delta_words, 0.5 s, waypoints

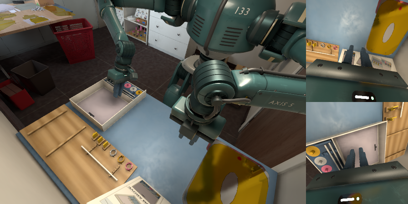R -123 495 488, -20 95 -25, -57 -32 -75, 14. L 127 363 205, 6 100 6, 80 -1 -60, 22. Base. Camera 1371, 6 74 67, 100 -8 0

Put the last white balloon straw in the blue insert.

R left 15 near 183 tipnear 2 tipleft 1 L right 0 B500500500
